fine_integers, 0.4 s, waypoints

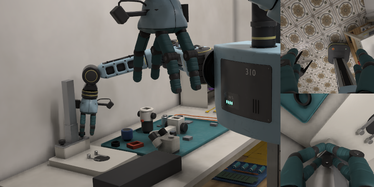R 314 -656 83, 13 -6 -99, 37 93 -1, 0, tips 18 -9 127, 19 3 126, -19 17 131, -19 -18 131. L 495 236 430, 0 0 -100, 0 -100 0, 112, tips 19 66 131, 19 -66 131, -19 -66 131, -19 66 131. Base. Camera 887 901 567, -45 -87 -20, -88 47 -5
31410,-65646,8324,5622,29498,-494,0,1850,-895,12749,1857,284,12583,-1857,1668,13062,-1857,-1772,13096,49473,23644,42971,-31403,3,41,11170,1856,6610,13104,1857,-6612,13102,-1857,-6611,13103,-1857,6613,13101,0,0,0

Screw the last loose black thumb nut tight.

31119,-65882,8519,3471,29828,-322,1807,1850,-2109,13051,1857,2001,13001,-1857,1978,12969,-1857,-1978,13001,49431,23677,42982,-31411,2,45,11170,1856,6610,13104,1857,-6612,13102,-1857,-6611,13103,-1857,6613,13101,7,5,-1
